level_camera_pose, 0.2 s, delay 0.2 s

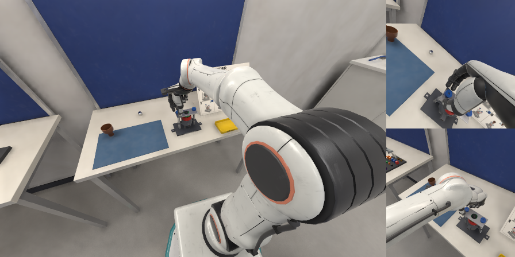R -86 445 572, 0 100 0, -49 0 87, 36, tips 21 37 177, 33 95 178, 9 95 178, -14 58 94, -30 55 85. Camera 592, 0 72 70, 100 0 0
R478611393500600500451500587036t500500500i500500500m500500500r500500500l500500500

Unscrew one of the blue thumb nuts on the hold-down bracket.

R478611393500600500477500597036r500500499l501500500
